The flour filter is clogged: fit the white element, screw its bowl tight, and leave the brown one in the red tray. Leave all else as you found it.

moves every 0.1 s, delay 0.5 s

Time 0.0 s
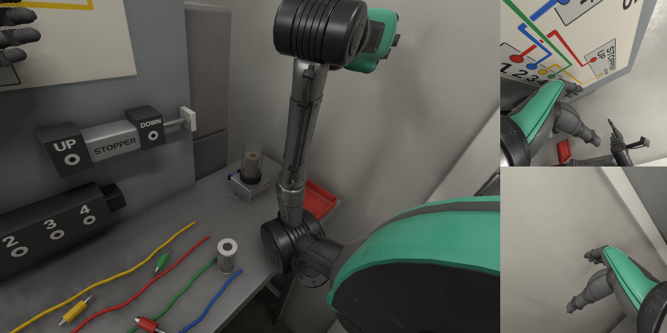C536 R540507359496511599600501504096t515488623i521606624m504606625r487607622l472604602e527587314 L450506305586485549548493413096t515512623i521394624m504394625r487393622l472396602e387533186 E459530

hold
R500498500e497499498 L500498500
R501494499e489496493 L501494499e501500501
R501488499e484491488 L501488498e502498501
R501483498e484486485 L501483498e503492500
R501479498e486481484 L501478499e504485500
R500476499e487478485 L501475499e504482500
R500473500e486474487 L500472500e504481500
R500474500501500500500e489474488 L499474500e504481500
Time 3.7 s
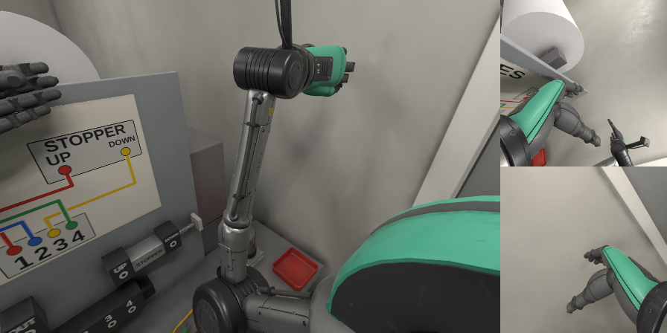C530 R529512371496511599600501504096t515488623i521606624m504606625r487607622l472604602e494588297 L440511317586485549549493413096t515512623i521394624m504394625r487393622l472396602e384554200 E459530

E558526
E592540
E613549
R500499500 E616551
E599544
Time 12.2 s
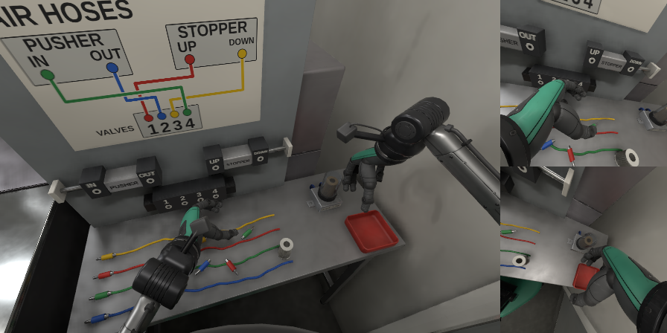C547 R560609326499591459502541591072t515504624i524590625m506591625r490540566l479539560e606581257 L484623320563565543556500417066t515494624i524412626m506413625r490460566l478461559e430601202 E498547

hold
hold
hold
hold
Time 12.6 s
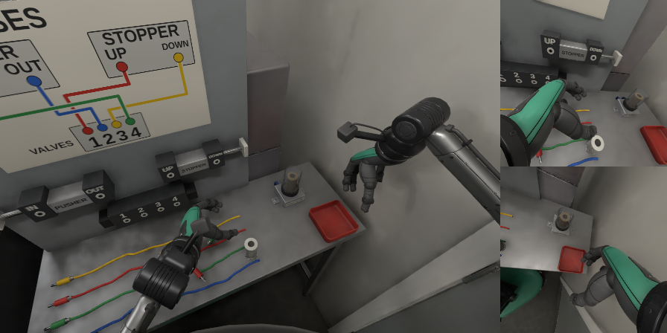C547 R560609326498591459502541591072t515504624i524590625m506591625r490540566l479539560e606581257 L484623321563565543556500417066t515494624i524412626m506413625r490460566l478461559e430601202 E498547

hold
hold
hold
hold
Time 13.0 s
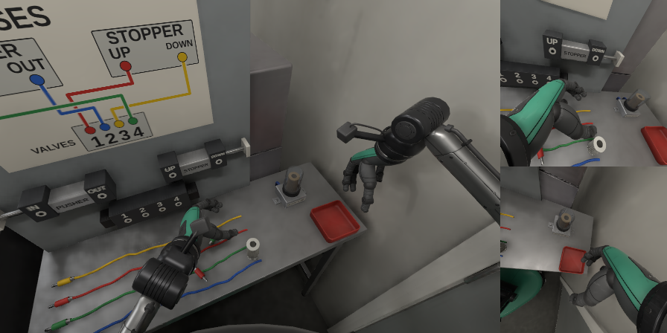C547 R561609326499591459502541591072t515504624i524590625m506591625r490540566l479539560e607581257 L485623320563564543556500417066t515494624i524412626m506413625r490460566l478461559e432601202 E498547

R495502507504497501500
R488505515509494503500
R476509527516491504500
R466512537522489502500
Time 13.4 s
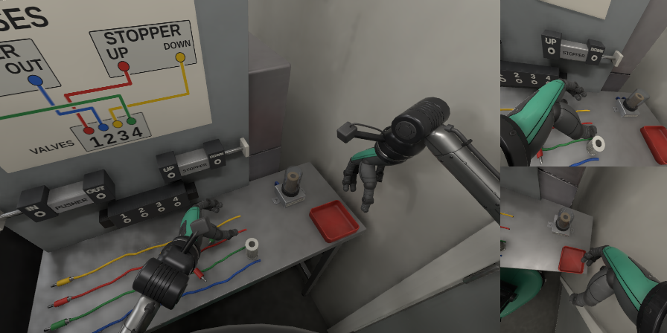C547 R561609326499591459502541591072t515504624i524590625m506591625r490540566l479539560e608581257 L485623320563564543556500417066t515494624i524412626m506413625r490460566l478461559e432601202 E498547

R460513544527489496500
R460512548528493490500
R463508548522501483500
R468502545513509478500
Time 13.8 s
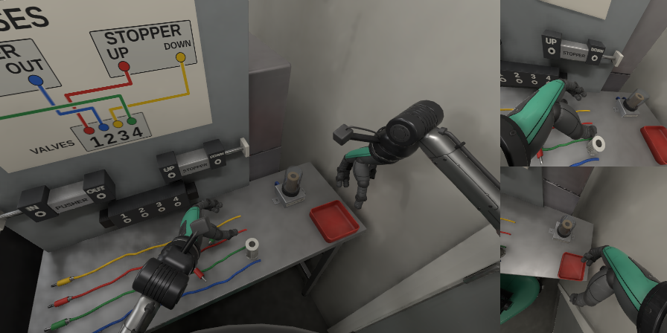C547 R555611333498596471494529595072t515504624i524590625m506591625r490540566l479539560e605583258 L485623320563564543556500417066t515494624i524412626m506413625r490460566l478461559e431601202 E498547

R475496538497516484500
R483494528482519495500
R491496517473515509500
R498500508472508520500
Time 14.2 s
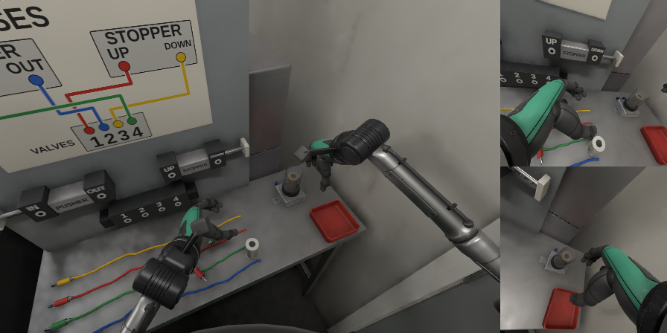C547 R542616351509600502485499599072t515503624i524590625m506591625r490540566l479539560e598587262 L485623320563564543556500417066t515494624i524412626m506413625r490460566l478461559e432601202 E498547

R502503503479503521500
R502504501488500516500
R501502501495500509500
R500500500
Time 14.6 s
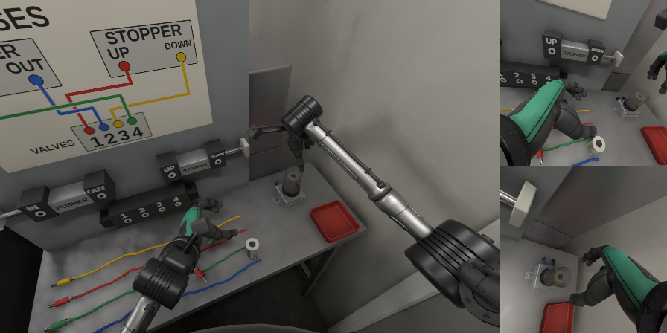C547 R533615365521596481508518598072t515503624i524590625m506591625r490540566l479539560e572585285 L485623320563564543556500417066t515494624i524412626m506413625r490460566l478461559e432601202 E498547

hold
hold
R500502498500513500500t500499500i500501500m500501500
R500504496500528500500
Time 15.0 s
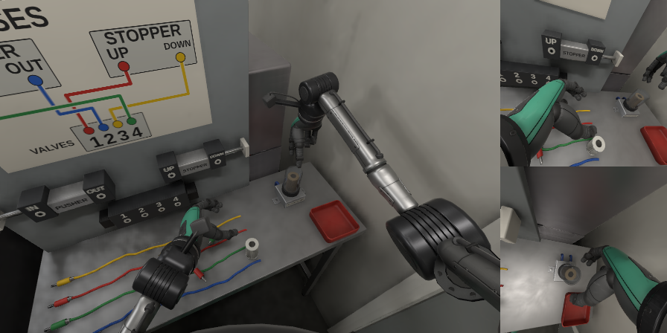C547 R532616365499591459504541591072t515503624i524590625m506591625r490540566l479539560e568582289 L485623320563564543556500417066t515494624i524412626m506413625r490460566l478461559e431601202 E498547

R501507495499542500500e493508494
R503510496499552500500e496504497
R503514497499557499500e498502499
R503516497499559499500e497500501
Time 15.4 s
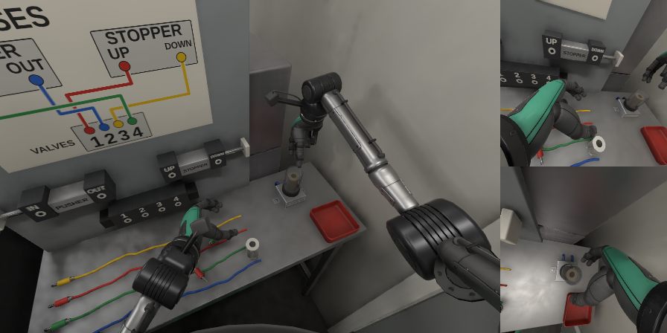C547 R532616365495591460510540591072t515503624i524590625m506591625r490540566l479539560e568583288 L485623320563564543556500417066t515494624i524412626m506413625r490460566l478461559e432601202 E498547

R502517496499559500500e497499502
R501517496500559500500e498496503
R501519496500559500500e499494506
R500519496499557500500e498493507
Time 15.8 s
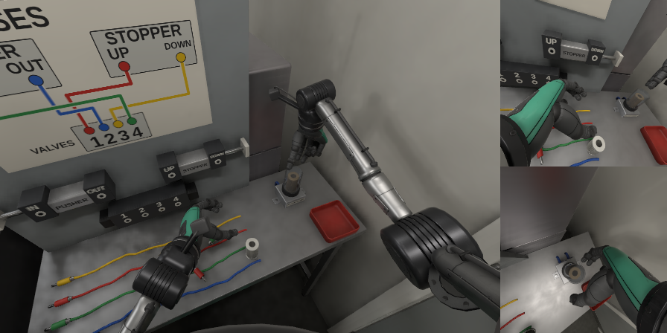C547 R532620364470591472567541562073t515503624i524591625m506591625r490540566l479539560e566585286 L485623320563564543556500417066t515494624i524412626m506413625r490460566l478461559e432601202 E498547

R499518496499550500500e492497504
R498514497499540500500e487501501
R499509497499524500500
hold
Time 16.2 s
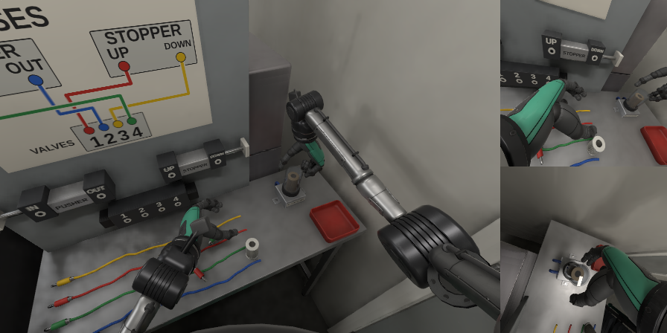C547 R532628363459591505591541490073t515503624i524591625m506591625r490540566l479539560e565584287 L485623320563564543556500417066t515494624i524412626m506413625r490460566l478461559e432601202 E498547

hold
hold
hold
R501500500t500503500i500497500m500497500
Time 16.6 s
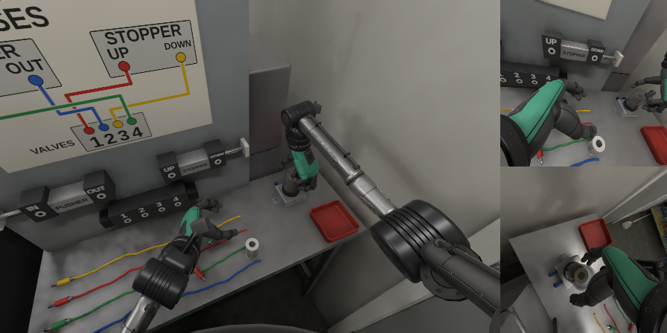C547 R532634363468591525572541443073t515503624i524591625m506591625r490540566l479539560e562583288 L485623320563564543556500417066t515494624i524412626m506413625r490460566l478461559e432601202 E498547

R502501499500499500500t500509500i500492500m500492500
Rt500513500i500488500m500488500
R501500499500499500500t500512500i500488500m500488500
R500500499500498500500t500499500i500488500m500488500
Rt500506500i499498500m500499500
R500500500t500520498i499493499m500495498r500500498l500500498
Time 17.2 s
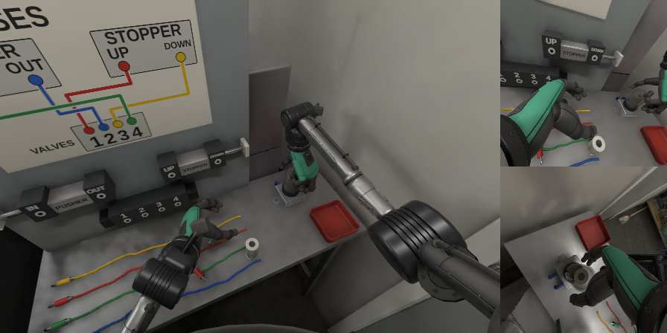C547 R532634363469591526570541441073t515503624i524591625m506591625r490540566l479539560e561584288 L485623320563564543556500417066t515494624i524412626m506413625r490460566l478461559e432601202 E498547

R500499501501497500500t501535494i498489498m500491497r500500497
R501500501501486500500t502536492i499486497m500488496l500500497
R502500502501474500500t502535492i499482497m500484496r500500497l500500497
R503499503501459501500t500533492i499481497r500500497
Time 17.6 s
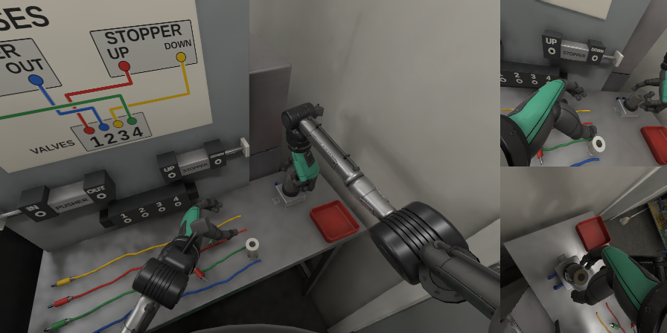C547 R533635362468592525571540442056t516508624i524579626m506578626r490540566l479539560e562584288 L485623320563564543556500417066t515494624i524412626m506413625r490460566l478461559e432601202 E498547

R504499505501448501500t496531493i499480497r500500497l501500498
R503499507502443501500r500500497l501501498e525493500
R501499507502442502500e526492500
R500498506501442502500r500500497l500500498e523492499
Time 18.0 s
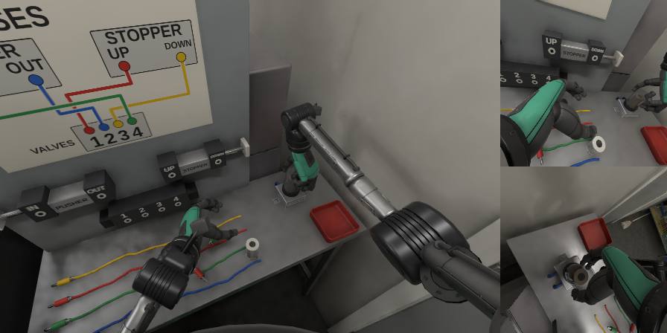C547 R533635362467592522576540449052t517513624i523581625m505579625r490540564l479539558e563584288 L485623320563564543556500417066t515494624i524412626m506413625r490460566l478461559e432601202 E498547

R499498506501442503500m501483495r499501498l500500498e519492500
R497498506500442503500e516491500
R496498505500442503500e513491502
R495498504500442503500t504531493r500501499l500501499
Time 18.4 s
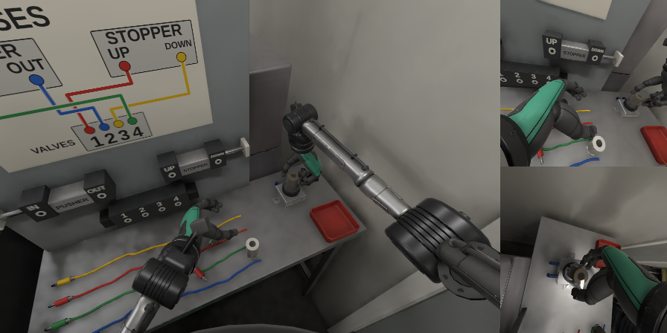C547 R533635363462592492591539517051t514514624i524580625m505580625r491540560l479540554e572581289 L485623321563564543556500417066t515494624i524412626m506413625r490460566l478461559e432601202 E498547

R495498503499442502500
R494498502499442502500
R493497501499442502500r500501499l500501499
R493497499498443501500
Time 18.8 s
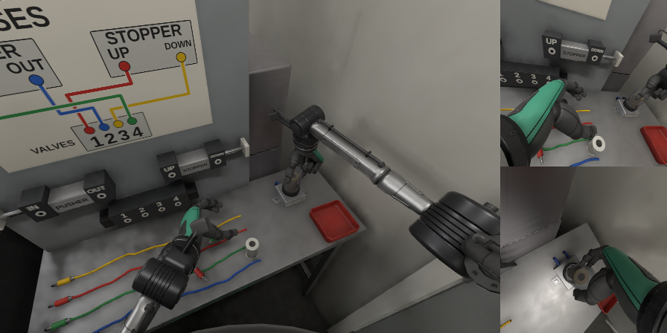C547 R533635363481592465548539578051t513514624i524580625m506580625r490540558l479540552e578577289 L485623321563564543556500417066t515494624i524412626m506413625r490460566l478461559e432601203 E498547

R493497498498443500500
R494497497499442500500t505531493r499502499
R494497495499442500500
R495497494499442499500e488489511
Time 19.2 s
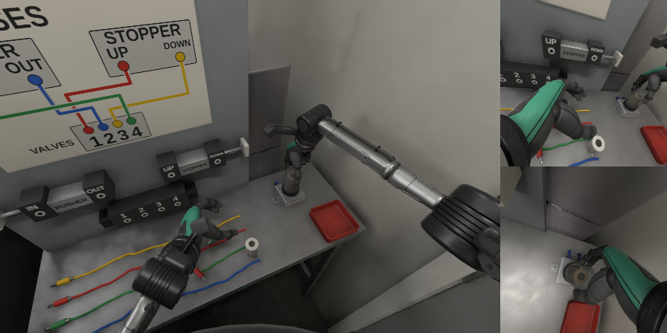C547 R532635364509592461483540590051t513514624i524580625m506580625r490541557l479541551e580575290 L485623320563564543556500417066t515494624i524412626m506413625r490460566l478461559e431601202 E498547

R496498494499442499500e488489510
R497497493500442498500e489490509
R499497493500443498500
R500498493500443498500
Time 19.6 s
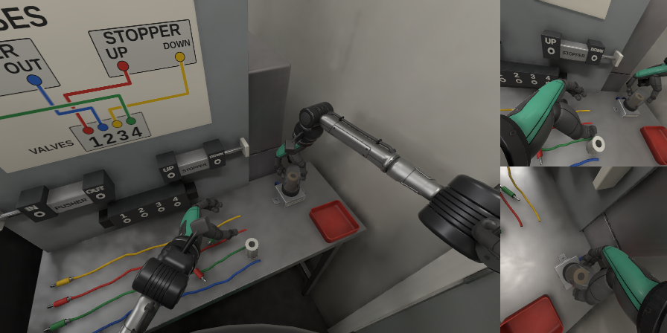C547 R532635363536592484417540540050t514515624i524580625m506580625r490542556l478542551e577572293 L485623320563565543556500417066t515494624i524412626m506413625r490460566l478461559e431601202 E498547

R501498494500442498500
R503497494501442497500
R504497495502444498500
R504497497502451498500
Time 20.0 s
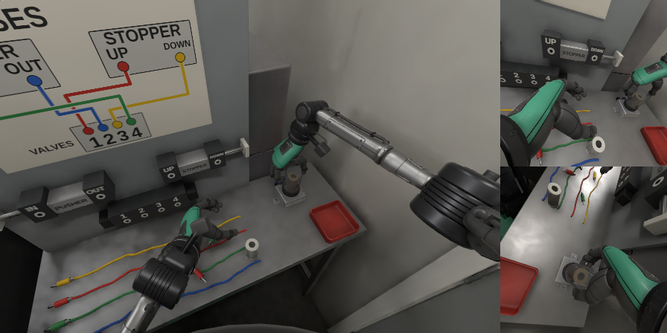C547 R532635363536592517415540465051t514514624i524580625m506579625r490543556l478542551e574569296 L485624320563565543556500417066t515494624i524412626m506413625r490460566l478461559e431601202 E498547

R504497497502461498500
R503498498502477498500
R502498499502491499500
hold
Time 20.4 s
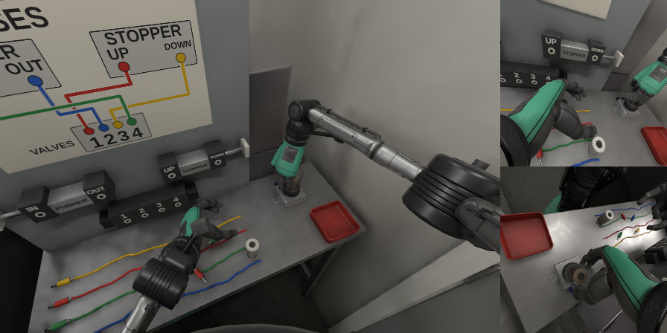C547 R532635362512592537469539413051t515514624i524580625m506579625r490543556l478542551e572567297 L485624320563564543556500417066t515494624i524412626m506413625r490460566l478461559e432601202 E498547

hold
R502496499t503524495i498486498m500488497
R502494499503502500500t501508499i499495499m500496499
Rt500499500i500501500m500501500
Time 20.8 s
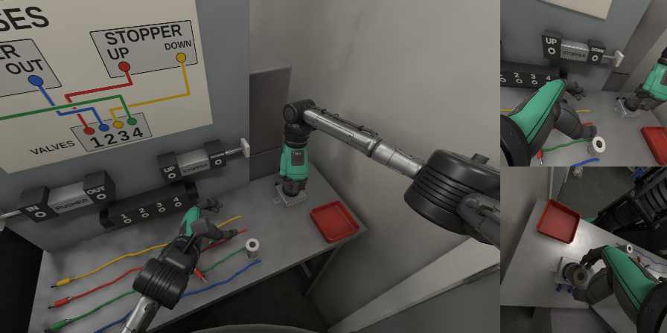C547 R532635362494592538512538408050t515514624i524580625m506579625r490543556l478542551e572565298 L485624320563564543556500417066t515494624i524412626m506413625r490460566l478461559e432601202 E498547

R501494499503504500500t500499500i500501500m500501500
R500494498502514500500t501498500i500501500m500502500e505498500
R499497499501527500500t501498500i500502500m500502500
R498500500500541500500t501495500i500505500m500505500r500499501l500499501
